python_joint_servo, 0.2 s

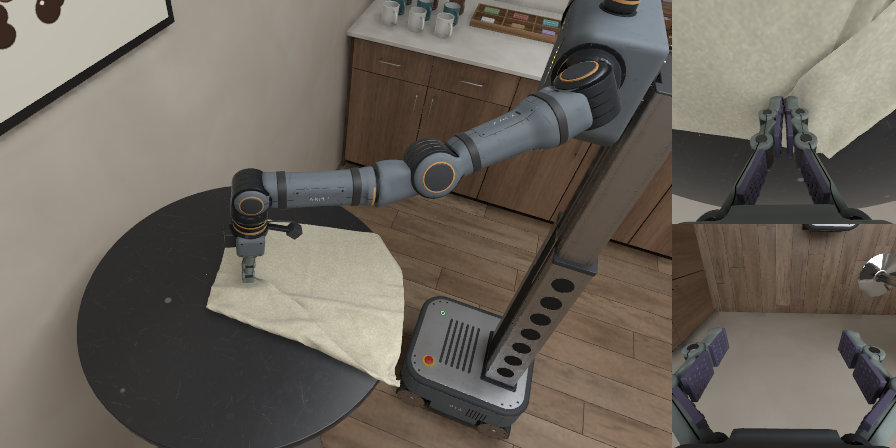R joints 4 143 113 142 -76 14, 402 -337 1417, 0 0 -100, 0 100 0, 106. L joints 56 36 30 19 -85 3, 583 575 1100, 8 6 -99, -55 83 0, 2. Torso joints 942. Camera 223 1088 1908, 22 -65 -73, -93 -38 5
right.servo_j([0.063, 2.501, 1.964, 2.477, -1.318, 0.239])
right.gripper.move(0.106)
left.servo_j([0.975, 0.620, 0.517, 0.327, -1.480, 0.058])
left.gripper.move(0.002)
torso.move(0.942)

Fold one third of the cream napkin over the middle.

right.servo_j([0.061, 2.502, 1.963, 2.478, -1.318, 0.238])
left.servo_j([0.986, 0.624, 0.496, 0.324, -1.471, 0.048])
left.gripper.move(0.003)
